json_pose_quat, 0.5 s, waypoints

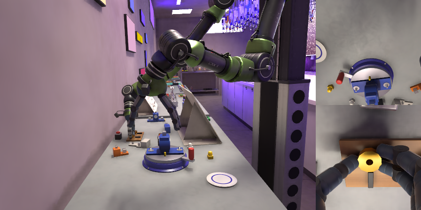R 607 -257 27, 0 0 -100, -21 -98 0, 21, tips 0 -20 145, 12 19 147, -12 19 146. L 600 319 233, 0 0 -100, 86 -50 0, 126, tips 0 75 145, 12 -74 147, -12 -74 147. Base. Camera 743 989 415, -23 -96 -18, -97 24 -4
{"right": {"position": [0.607, -0.257, 0.027], "rotation": [0.002, -0.994, 0.107, -0.001], "gripper": 0.021, "thumb": [0.000, -0.020, 0.145], "index": [0.012, 0.019, 0.147], "middle": [-0.012, 0.019, 0.146]}, "left": {"position": [0.600, 0.319, 0.233], "rotation": [0.001, -0.867, -0.498, 0.001], "gripper": 0.126, "thumb": [0.000, 0.075, 0.145], "index": [0.012, -0.074, 0.147], "middle": [-0.012, -0.074, 0.147]}, "base": [0.000, 0.000, 0.000]}

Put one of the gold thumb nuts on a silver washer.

{"right": {"position": [0.608, -0.255, 0.041], "gripper": 0.005, "thumb": [0.000, -0.009, 0.142], "index": [0.012, 0.009, 0.143], "middle": [-0.012, 0.010, 0.144]}}
